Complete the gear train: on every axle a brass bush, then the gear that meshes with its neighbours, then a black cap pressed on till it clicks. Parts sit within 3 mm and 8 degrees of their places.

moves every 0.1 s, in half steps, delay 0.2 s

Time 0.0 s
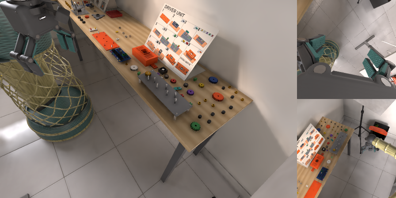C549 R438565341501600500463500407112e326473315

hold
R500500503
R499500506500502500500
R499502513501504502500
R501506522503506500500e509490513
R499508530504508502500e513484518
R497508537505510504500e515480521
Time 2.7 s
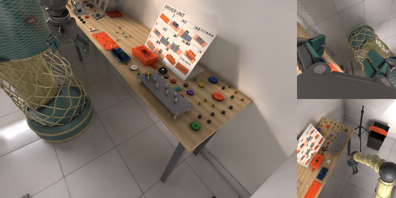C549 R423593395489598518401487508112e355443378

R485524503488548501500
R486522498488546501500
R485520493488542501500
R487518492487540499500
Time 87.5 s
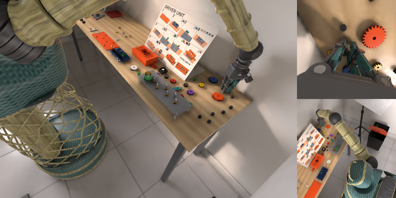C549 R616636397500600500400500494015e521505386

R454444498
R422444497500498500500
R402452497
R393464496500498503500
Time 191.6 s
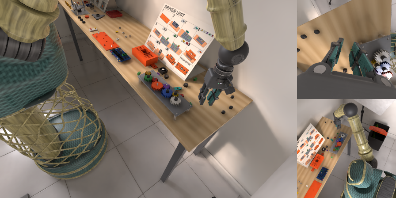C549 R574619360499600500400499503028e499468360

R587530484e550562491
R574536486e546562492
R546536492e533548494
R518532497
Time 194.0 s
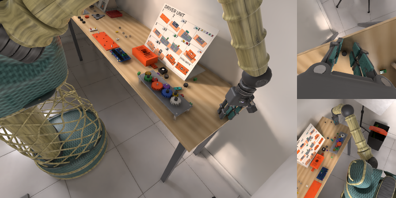C549 R600636355500600500400500503031e517491356

hold
hold
hold
R492482503500496500500
R483464507500488500500
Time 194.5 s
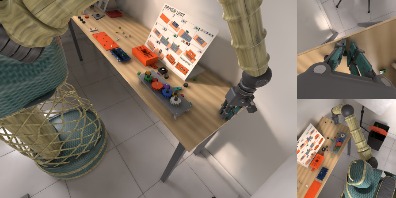C549 R600636355500600500400500503015e517491356

R457452519500478500500
R431450528498468501500
R420454533498464501500
R417460533498464501500e450438489
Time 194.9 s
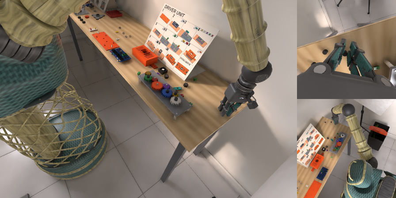C549 R596630356500600501400500494015e513485356

R417464533498464501500
R416464534501464502500
R416464534501464502500
R416464534500462503500
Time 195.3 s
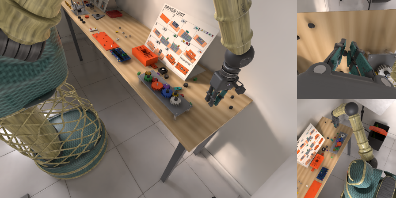C549 R579621363501600500406501467015e502471355

R414464535500462503500
R416466534500464503500
R416466534500464500500e445458488
R416468534500464500500e445462485
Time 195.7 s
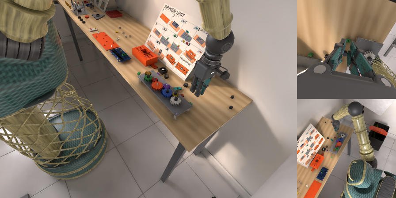C549 R560614371500600500418500442015e490460353

R416472534500464503500e449464490
R420480533500466503500e458470493
R443500524500476503500e480486497
R471516514501486502500
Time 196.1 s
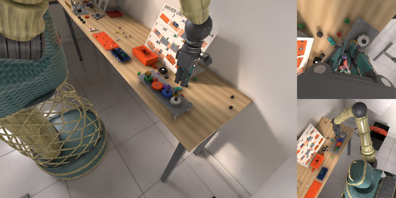C549 R542607378501600500437500422015e478451351

R489522505501494502500
R498514501
R498504501
hold
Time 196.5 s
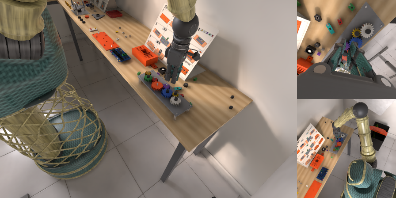C549 R534609381500600500448500415015e477449352

hold
hold
hold
hold
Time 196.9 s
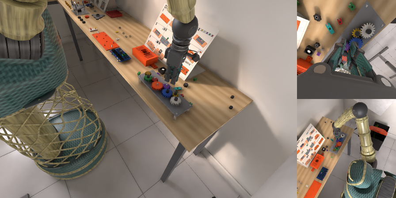C549 R533609381500600500448500415015e477450352

hold
R501514502
R501526502
R501530502
R500524500
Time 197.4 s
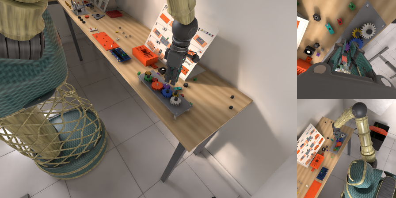C549 R534611381500600500448500415015e478450353

R499512498
hold
hold
hold
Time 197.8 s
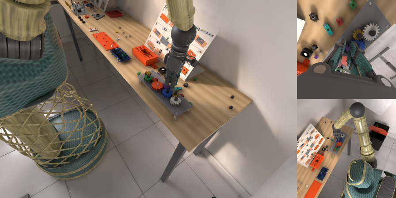C549 R534616381500600500448500415015e482453355

R500504503
R500510503
R500514500
R500514500
R500512500
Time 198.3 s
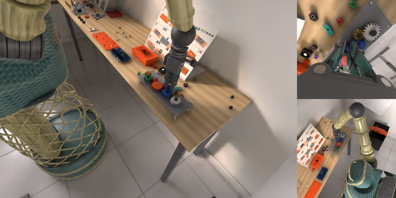C549 R534617381500600500448500415015e483453355

R500512500
hold
hold
R500506500
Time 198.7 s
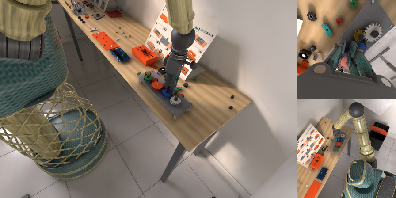C549 R534619381500600500448500415015e484455356

R498500501
R498496501
R498492501
hold
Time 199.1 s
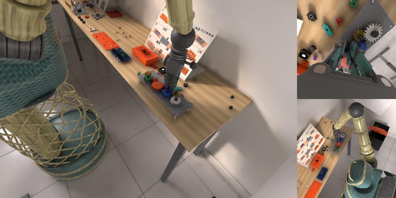C549 R534619381500600500448500415015e484455356

hold
R500492500500500500510
R500492500500500500507
hold
